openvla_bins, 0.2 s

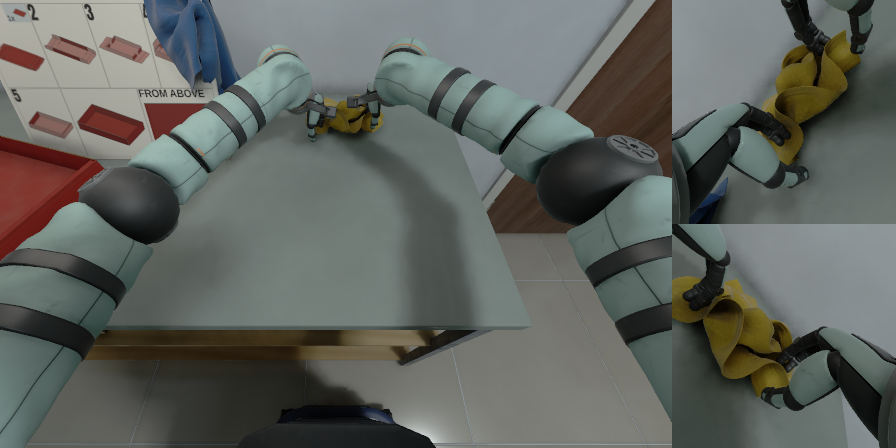R 85 -251 603, -1 42 91, -6 -91 42, 32, tips 13 17 104, 18 62 105, 3 61 105. L -47 -224 610, 1 51 86, -22 84 -49, 39, tips 13 -13 104, 18 -65 105, 4 -65 106. Base. Head 0 36. Camera 1176, 0 -56 -83

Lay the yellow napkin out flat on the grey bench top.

128 128 129 128 128 128 100 128 128 128 128 128 128 128 128 128 128 128 128 128 128 128 124 128 128 128 128 128 128 128 128 128 128 128 128 128 128
